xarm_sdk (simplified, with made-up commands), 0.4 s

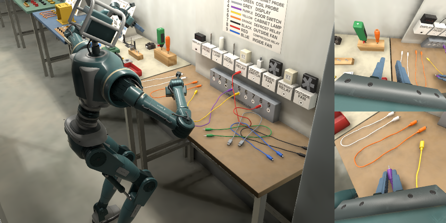R 430 -50 44, 34 62 -71, 88 -48 0, 12. L 468 388 303, 70 -14 -70, -20 -98 0, 30. Base. Camera -488 -1530 1021, 43 74 -53, 85 -52 -4
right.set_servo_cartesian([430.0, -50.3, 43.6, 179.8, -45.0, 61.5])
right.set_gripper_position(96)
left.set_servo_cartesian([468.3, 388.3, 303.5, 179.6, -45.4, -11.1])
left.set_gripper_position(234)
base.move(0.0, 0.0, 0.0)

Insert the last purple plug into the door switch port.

right.set_servo_cartesian([430.0, -50.3, 53.6, 179.9, -45.0, 61.5])
right.set_gripper_position(2)
left.set_servo_cartesian([468.6, 388.2, 303.4, 179.6, -45.4, -11.1])
base.move(0.0, -0.1, 0.0)
